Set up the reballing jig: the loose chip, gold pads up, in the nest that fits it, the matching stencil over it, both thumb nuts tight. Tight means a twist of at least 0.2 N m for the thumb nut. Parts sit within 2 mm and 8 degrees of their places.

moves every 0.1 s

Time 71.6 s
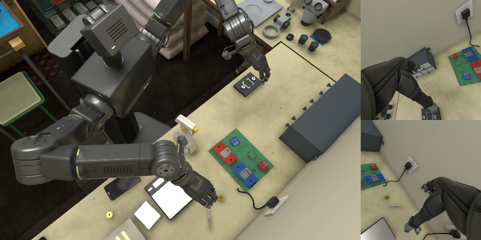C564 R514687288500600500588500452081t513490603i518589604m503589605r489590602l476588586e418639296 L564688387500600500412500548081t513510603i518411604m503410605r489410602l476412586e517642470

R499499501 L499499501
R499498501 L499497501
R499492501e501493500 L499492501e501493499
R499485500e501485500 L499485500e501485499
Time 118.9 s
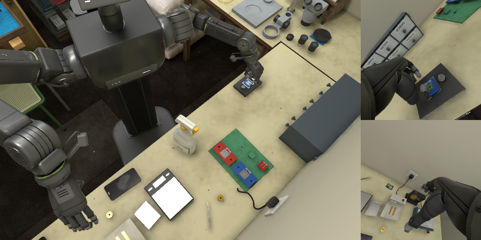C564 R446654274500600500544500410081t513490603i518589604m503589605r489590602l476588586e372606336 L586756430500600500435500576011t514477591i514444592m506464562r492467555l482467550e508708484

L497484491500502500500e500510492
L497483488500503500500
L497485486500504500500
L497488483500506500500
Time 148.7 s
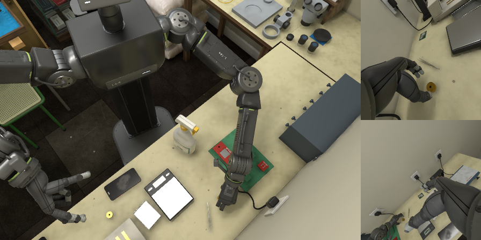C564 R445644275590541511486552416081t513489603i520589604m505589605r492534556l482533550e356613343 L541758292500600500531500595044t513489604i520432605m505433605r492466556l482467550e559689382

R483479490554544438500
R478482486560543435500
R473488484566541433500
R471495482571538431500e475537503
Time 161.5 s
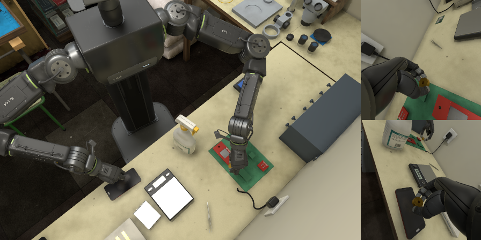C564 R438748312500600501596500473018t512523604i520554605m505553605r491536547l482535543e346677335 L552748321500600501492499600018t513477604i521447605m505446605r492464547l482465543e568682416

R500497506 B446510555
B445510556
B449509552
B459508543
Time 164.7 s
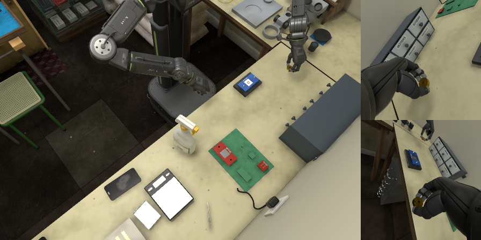C564 R524747409500600500600500494018t513523604i520554605m505553605r491536547l482535543e430678410 L634748443500600500471500596018t513477604i521447605m505446604r492464547l482465543e629682537

L492500501500496500500
L483501499500493500500
L474502498500488500500i497511497
L469503497500486500500
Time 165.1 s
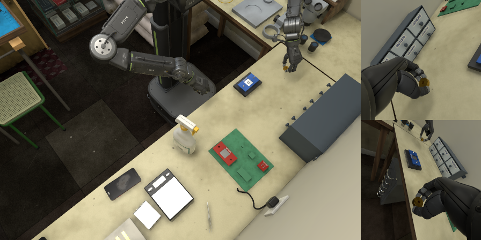C564 R524747409500600500600500494018t513523604i520554605m505553605r491536547l482535543e430678410 L628748442500600500462500593018t513477604i520447606m505446604r492464547l482465543e629684537

L465503496500483500500
L463503496499482500500
L459503495499481500500
L458503495500480500500
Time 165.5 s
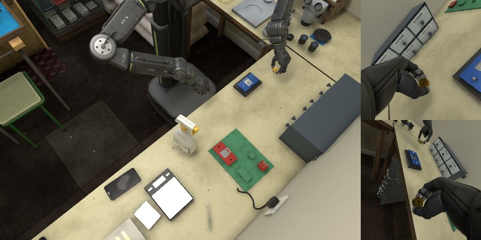C564 R524747409500600500600500494018t513523604i520554605m505553605r491536547l482535543e430678410 L615750440500600500443500582018t514477604i519447606m505447604r492464547l482465543e626690532

L458503496500480500500e488518471
L458503497500480500500e489509467
L460502496500482500500e494487457
L463502496500483500500t501483495i499511496m500506498e497461445
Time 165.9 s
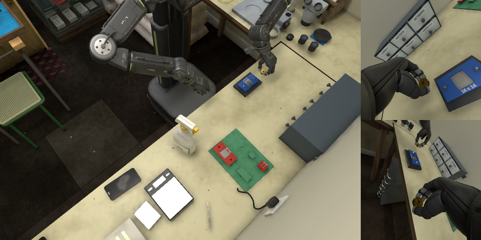C564 R524747409500600500600500494018t513523604i520554605m505553605r491536547l482535543e430678410 L602751439499600499427500568018t514477604i519447606m505447604r492464547l482465543e623693521

L470502497501485500500e496449443
L478502499501488499500e492452449
L487501501501492499500
Le495484484
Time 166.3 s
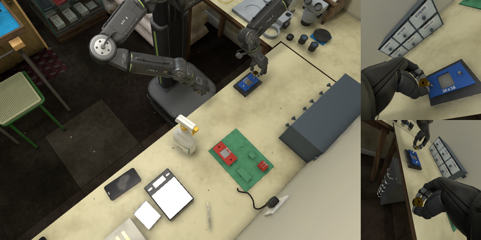C564 R524747409500600500600500494018t513523604i520554605m505553605r491536547l482535543e430678410 L593752438501600500417501556018t513477604i519448606m505446605r492464547l482465543e621679504

hold
hold
hold
L500501500
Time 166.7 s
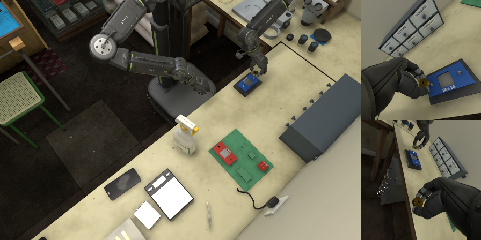C564 R524747409500600500600500494018t513523604i520554605m505553605r491536547l482535543e430677410 L593752438500600500417500556018t513477604i519448606m505446605r492464547l482465543e620677502

L500504499e499497495
L501507499e497496493
L501508498e496495492
L500507498e496495492
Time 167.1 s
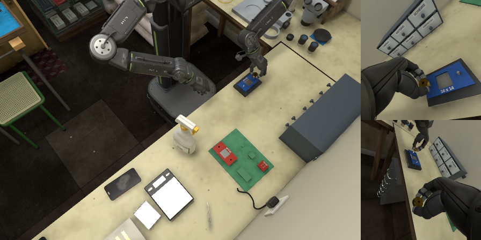C564 R524747409500600500600500494018t513523604i520554605m505553605r491536547l482535543e430678410 L593755437500600500417500556018t513477604i519448606m505446605r492464547l482465543e619676500

L500507499
Le498497495
hold
hold
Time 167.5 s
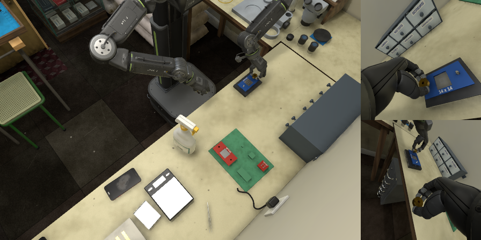C564 R524747409500600500600500494018t513523604i520554605m505553605r491536547l482535543e430678410 L593756437500600500417500556018t513477604i519448606m505446605r492464547l482465543e618675498

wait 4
L501500502
hold
hold
hold
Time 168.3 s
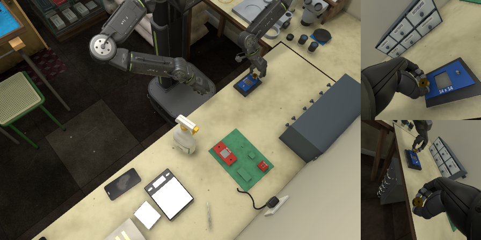C564 R524747409500600500600500494018t513523604i520554605m505553605r491536547l482535543e430678410 L593756437500600500417500556018t513477604i519448606m505446605r492464547l482465543e618675499

L499499501e499497498
Le498494496
L499500502e497492494
Ri498492498m501496499
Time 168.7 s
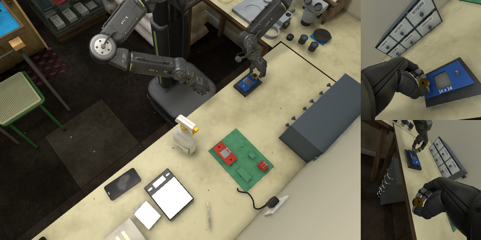C564 R524747409500600500600500494018t513523604i520554605m505553605r491536547l482535543e430678410 L593756437500600500417500556018t513477604i519448606m505446605r492464547l482465543e618674497

L500501502
L499502502
hold
L499502501
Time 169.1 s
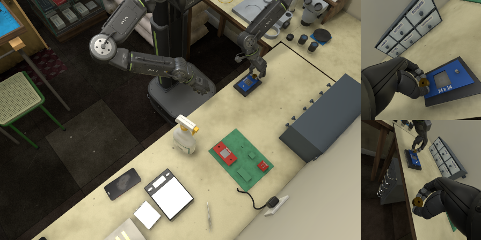C564 R524747409500600500600500494018t513523604i519554605m506554605r491536547l482535543e430678410 L593757437501600500417500556018t513477604i520447606m505446605r492464547l482465543e617673497

hold
hold
hold
hold
L500501501500503500500e500497499
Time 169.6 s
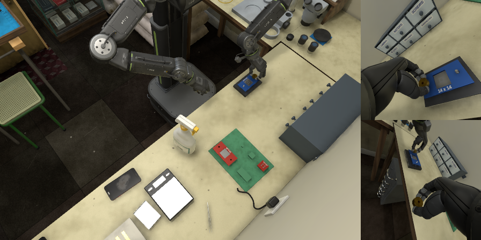C564 R524747409500600500600500494018t513523604i519554605m506554605r491536547l482535543e430678410 L593757437501600500417500556018t513477604i520448606m505446605r492464547l482465543e617673497

L500501502500507500500
L500501502500510500500
L500500502500513501500
L500500502500514501500
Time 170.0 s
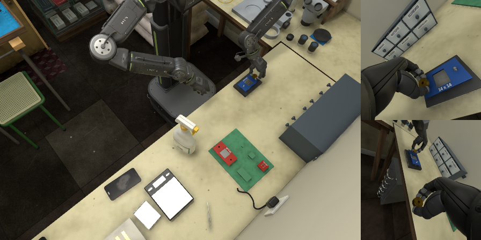C564 R524747409500600500600500494018t513523604i519554605m506554605r491536547l482535543e430678410 L593757437501600500423500564018t513477604i519448606m505446605r492464547l482465543e618672498

L499500501500516500500
L499500501500517500500
L500500502500519500500
L500500502500519500500e508501514
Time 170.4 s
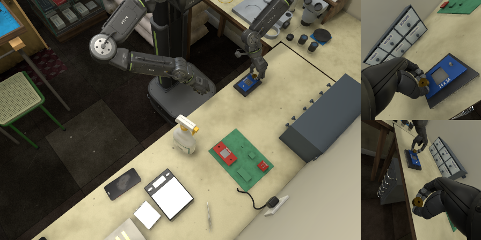C564 R524747409500600500600500494018t513523604i519554605m506554605r491536547l482535543e430678410 L593757437500600500435500576018t513477604i519448605m505446605r492464547l482465543e620670501

L499500502500520500500
L499500502500521501500e508504516
L500500501500521501500e508504517
L499500501500521500500
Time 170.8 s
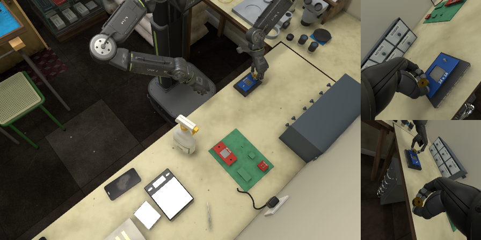C564 R524747409500600500600500494018t513523604i519554605m506554605r491536547l482535543e430678410 L593757437500600500455500589018t513477604i519448605m505446605r492464547l482465543e623671506

L499500501500521500500
L499500501500521500500e504497508
L499500502500521501500
L499500502500520501500
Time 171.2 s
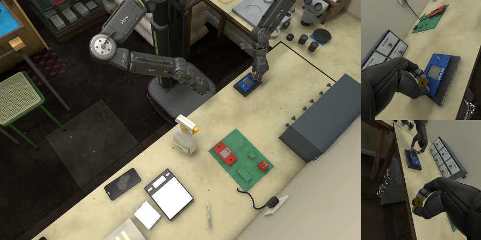C564 R524747409500600500600500494018t513523604i519554605m506554605r491536547l482535543e430678410 L593757437501600501479499598017t512477604i519448605m505446605r492464547l482465543e625670510

L499500502499519500500
Rt502511498m499495498 L499500502500518500500e501496502
L499500501500517500500
L500500501500516500500
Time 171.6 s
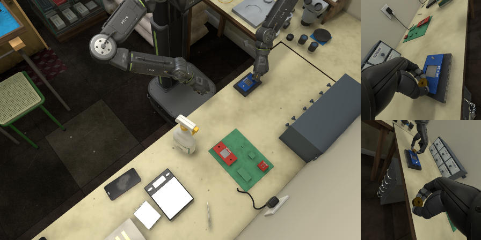C564 R524747409500600500600500494018t513522605i519554605m505553605r491536547l482535543e430677410 L592757437500600500505499600017t512477604i519448605m505446605r492464547l482465543e626667510

L500499501500514500500
Rt500512497i500493498 L499500502500513500500
L499500502500510500500
L499501502500507500500
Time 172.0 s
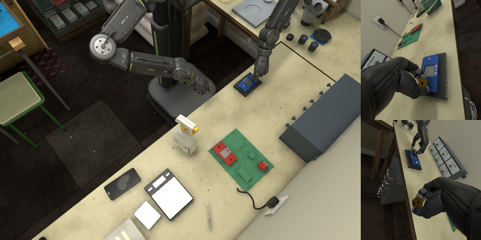C564 R524747409500600500600500494018t513522605i519554605m505553605r491536547l482535543e430677410 L592757437500600500520500598017t512477604i519448605m505446605r492464547l482465543e625664508

hold
hold
hold
L500500501500505500500
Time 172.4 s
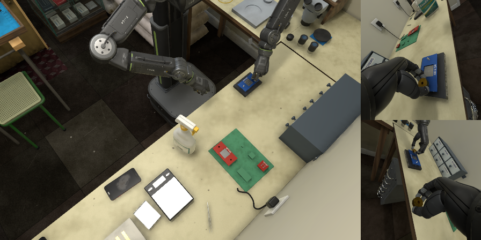C564 R524747409500600500600500494018t513523605i520554605m505553605r491536547l482535543e430677410 L592757437500600500524500597017t512477604i519448605m505446605r492464547l482465543e625663508

L499500501500510500500
L499500501500515500500
L499500501500518500500
L499500500500518500500
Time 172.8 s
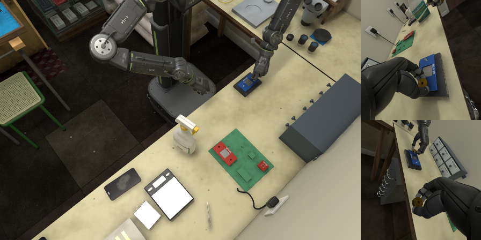C564 R524747409500600500600500494018t513523605i520554605m505553605r491536547l482535543e430677410 L592757437500600500539500592017t512477604i519448605m505446605r492464547l482465543e622658503

L499500501500516500500e491491486
L499500502500514500500
L500500502501516500500
L500500502501521500500e498505496
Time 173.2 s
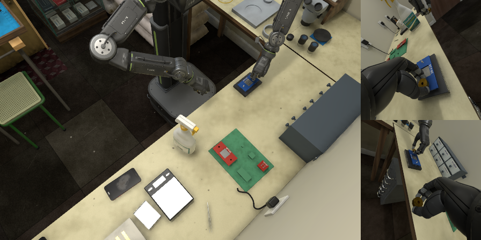C564 R524747409500600500600500494018t513523605i520554605m505553605r491536547l482535543e430678410 L592757437500600500556500583017t512478604i519449605m505447605r492464547l482465543e620655499

L499499502501525500500
L499499502500528500500e499512496
L499499501500530500500e499516496
L499500501500531500500e500520498
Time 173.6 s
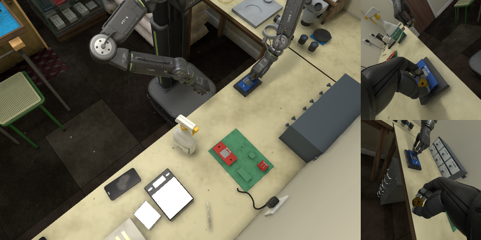C564 R524747409500600500600500494018t513523605i520554605m505553605r491536547l482535543e430677410 L592757437500600500579500561017t513478605i519449605m505447604r492464547l482465543e619658498

Re501503500 L499500501500531500500e499523498
L499500502500530500500i499508497e498524498
L499500502500529500500e497525497
L499499502500528500500e495524495
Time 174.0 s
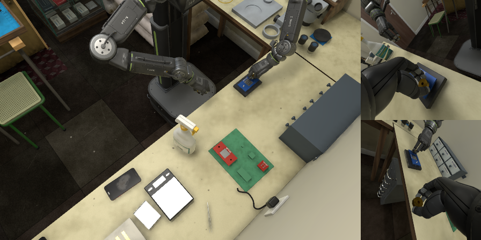C564 R524747409500600500600500494018t513523605i520554605m505553605r491536547l482535543e430678410 L592757437500600500595500532017t513478605i519449605m505447604r492464547l482465543e619666498

L499499501500526500500
L499499502500524500500
L499499502499522501500
L499499502499519501500
